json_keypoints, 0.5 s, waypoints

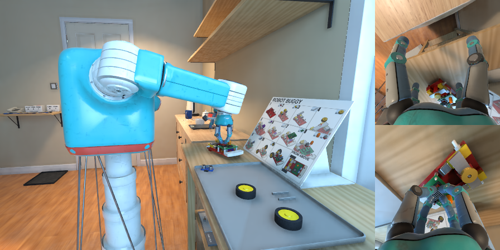R 464 39 878, 0 -3 -100, 98 21 -1, 10, tips 0 -11 122, 12 0 123, 0 12 122, -13 0 123. L 551 258 913, 0 0 -100, 96 27 0, 126, tips 0 73 123, 72 0 123, 0 -73 123, -72 0 123. Base. Camera 63 -761 1111, 27 95 -17, 96 -27 -1
{"right": {"points": [464.4, 43.1, 997.9, 449.6, 36.1, 878.1, 478.5, 42.2, 877.8], "thumb": [0.0, -11.4, 122.1], "index": [12.4, 0.0, 122.6], "middle": [0.0, 11.6, 122.1], "ring": [-12.7, 0.0, 122.6]}, "left": {"points": [551.1, 258.4, 1033.2, 621.0, 278.0, 913.0, 480.5, 238.2, 913.5], "thumb": [0.0, 73.1, 123.4], "index": [72.2, 0.0, 123.1], "middle": [0.0, -72.7, 123.4], "ring": [-72.5, 0.0, 123.3]}, "base": [0.0, 0.0, 0.000]}

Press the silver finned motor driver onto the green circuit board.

{"right": {"points": [464.4, 43.3, 994.7, 454.1, 37.5, 874.9, 473.7, 41.6, 874.7], "thumb": [0.0, 7.8, 109.5], "index": [-16.7, 0.0, 101.4], "middle": [0.0, -15.9, 101.9], "ring": [16.8, 0.0, 101.4]}, "left": {"points": [551.2, 258.3, 1032.8, 620.9, 277.3, 912.4, 480.4, 237.3, 913.3], "thumb": [0.0, 73.5, 122.8], "index": [72.4, 0.0, 122.9], "middle": [0.0, -72.8, 123.5], "ring": [-72.8, 0.0, 123.2]}, "base": [0.0, -0.1, 0.001]}
